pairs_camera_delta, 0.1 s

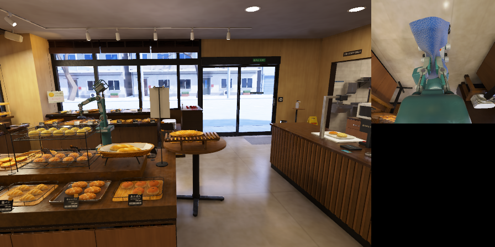R -1934 -137 3713, 1 98 19, -6 -19 98, 8. Base. Camera 1606, -2 -98 -20

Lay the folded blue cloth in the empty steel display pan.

position x=+0 y=+0 z=+0 rotation rx=-0.1 ry=+0.1 rz=+0.0 grip=-2 | base forward=+48 left=-16 turn_left=+0.0
